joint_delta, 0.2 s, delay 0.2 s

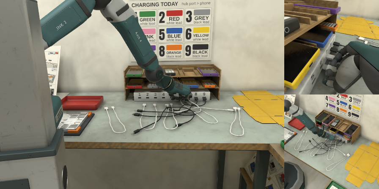R joints 67 46 103 -18 51, 353 -588 833, 57 -15 -81, -26 -97 -1, 4, tips 19 32 107, 18 59 108, 6 45 63. Torso joints 585. Base. Camera -653 -264 1178, 95 -14 -29, -15 -99 -3

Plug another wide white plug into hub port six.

R496507487508495496t501520488i504481487m500500500 B500500501
